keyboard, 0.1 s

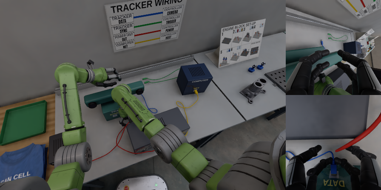R -74 774 358, 9 99 -7, -93 6 -35, 59, tips 18 -38 147, 18 38 147, -18 8 143, -18 -8 143. L -145 555 496, 57 66 50, 73 -68 8, 20, tips 18 18 147, 18 -18 146, -18 -18 147, -18 18 146. Base. Head -6 55. Camera 1667, 0 82 57, 100 0 0

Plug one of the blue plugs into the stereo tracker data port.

R> a1 r1 w2
